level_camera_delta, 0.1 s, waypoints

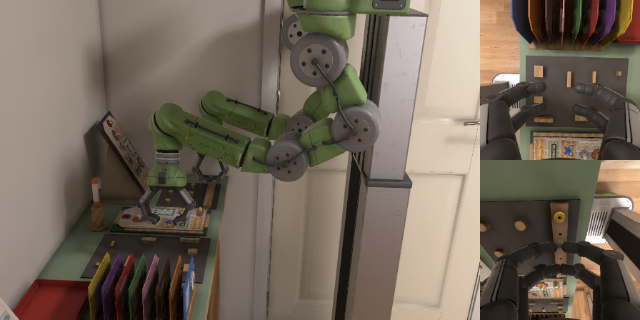R -82 693 1556, -2 97 -26, 100 1 -4, 5, tips 19 -11 131, 18 10 131, -18 6 129, -18 -6 129. L -168 623 1139, -1 95 -31, -100 0 4, 37, tips 18 27 130, 18 -26 131, -18 -26 131, -18 26 131. Base. Camera 727, 1 37 93, 100 -2 0

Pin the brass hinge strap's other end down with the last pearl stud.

R490490430500500500495t500504498i500493496m500496498r500503498 L500500499500500500499t500499500i500500500m500499500r500501500 B500500500
